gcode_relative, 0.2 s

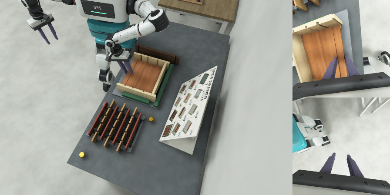R 328 -272 198, 0 0 -100, 87 -50 0, 47. L 346 225 39, 4 33 -94, -12 -93 -33, 34. Base. Camera 1073 516 1021, -49 -11 -86, -23 97 0

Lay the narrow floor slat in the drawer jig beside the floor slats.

T2 G91 G1 X0.5 Y2.2 Z0.2
